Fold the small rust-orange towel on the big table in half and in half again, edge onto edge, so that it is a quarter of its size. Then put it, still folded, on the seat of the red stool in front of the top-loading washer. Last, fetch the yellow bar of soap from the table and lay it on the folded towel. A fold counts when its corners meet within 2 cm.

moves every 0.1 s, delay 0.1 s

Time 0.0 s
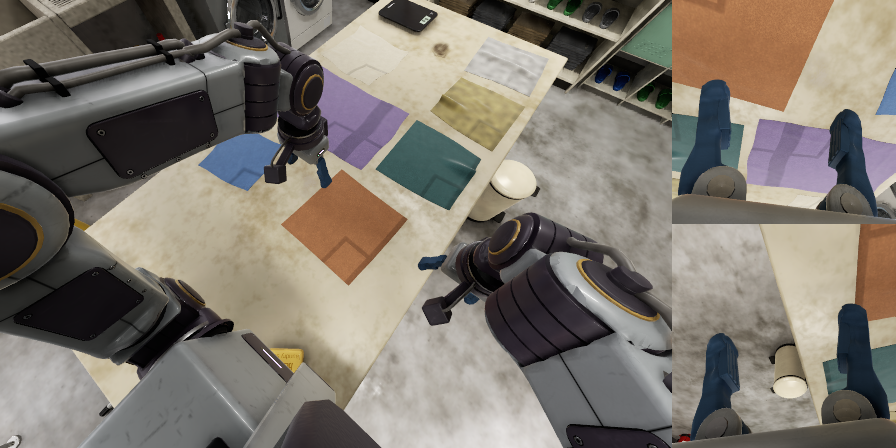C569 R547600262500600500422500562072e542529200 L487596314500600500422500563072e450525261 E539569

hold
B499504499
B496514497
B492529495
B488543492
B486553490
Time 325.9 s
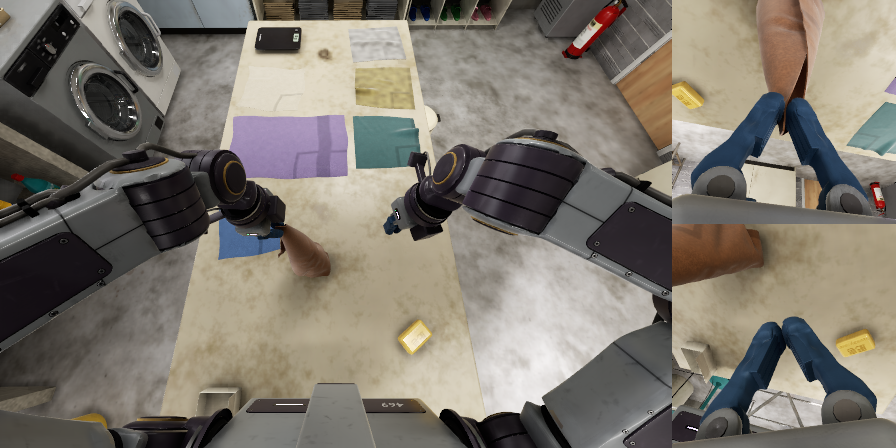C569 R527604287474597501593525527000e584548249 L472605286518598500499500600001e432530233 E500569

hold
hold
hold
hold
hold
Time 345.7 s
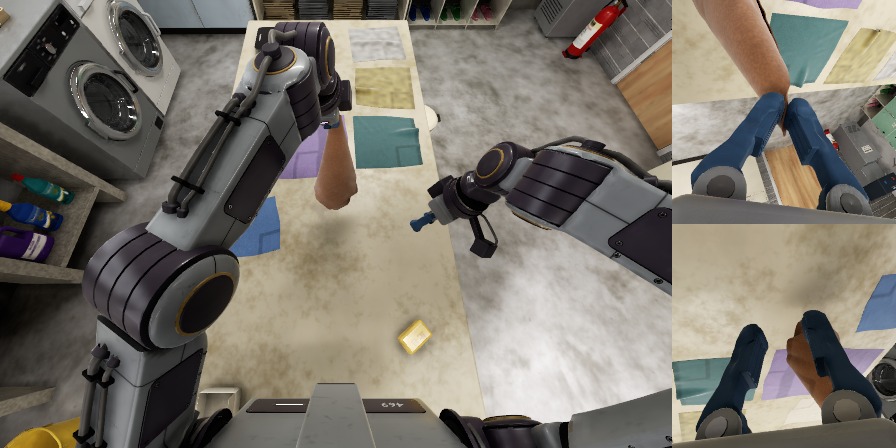C569 R544609292474596501417478449026e584538237 L499587339518589542500457591001e465551256 E500569

hold
hold
hold
hold
hold
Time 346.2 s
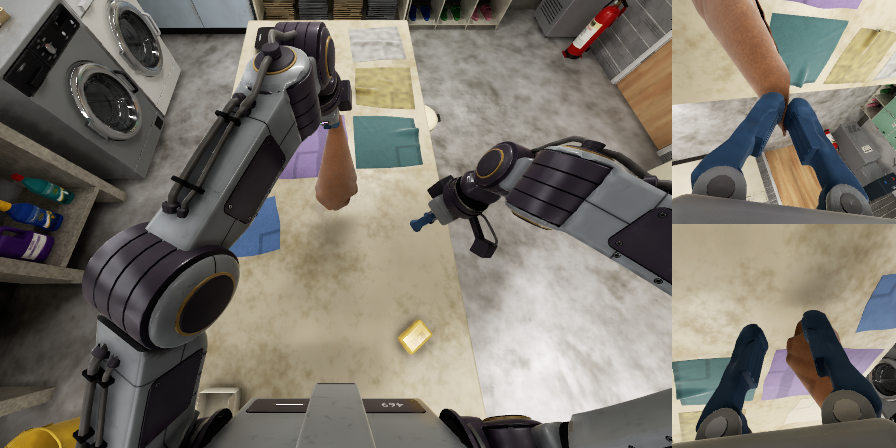C569 R544609292474596501417478449026e584538237 L499587339518589542500457591001e465551256 E500569

hold
hold
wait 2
R502504500504500497500e503501499 L505501496
R504508499508499495500 L509502492
R507513498512498492500 L515504487500500501500
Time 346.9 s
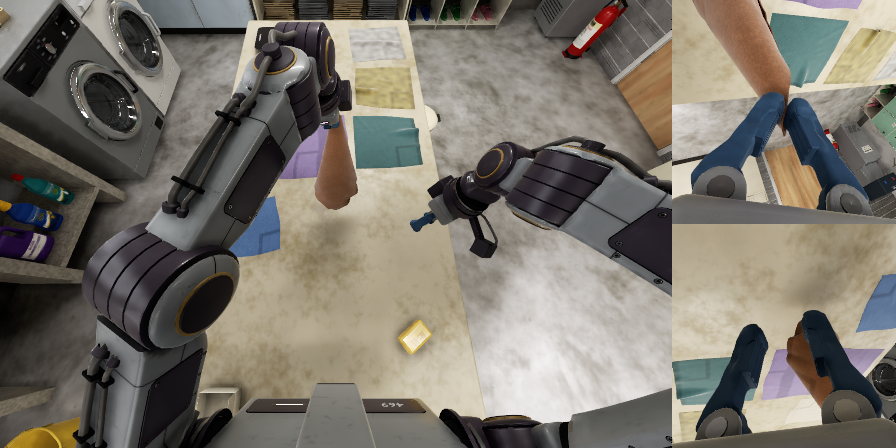C569 R545610292476597504417481448026e584538237 L500588338518589542500457590001e465550255 E500569

R509516498515497490500 L518506484
R510517499516497489500 L520507483
R510518499517497489500 L520506483499499500500
R509516499516498490500 L518505484
R507514499514498491500 L515506486
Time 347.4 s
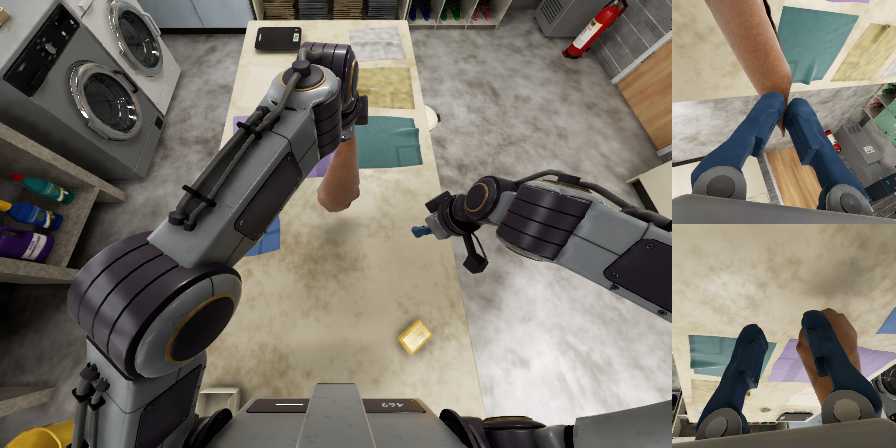C569 R548617292489596524418505443026e585537234 L508590331517589542499458591001e468547251 E500569

R504512499510496493500 L504511490
R502510500507493495500 L493517494
R500510501506491497500 L482523497
R498511502505489498500 L477528498
R498512502506488498500 L475530498
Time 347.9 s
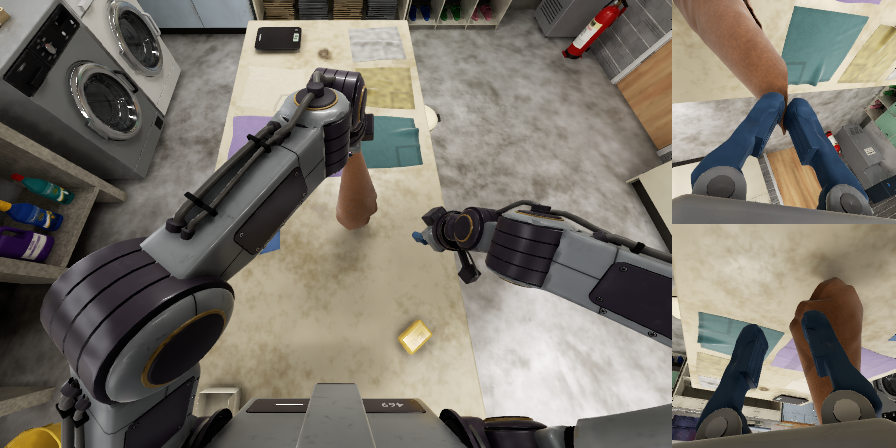C569 R549622292493594534423517438026e585537234 L507596328517589542499458591001e465544250 E500569

R498512502506487497500 L474532497e478496505
R498512502506488497500 L473532497
R497512502505489498500 L473532496
R496511502503492499500 L472531495
R495510503502495499500 L471530493
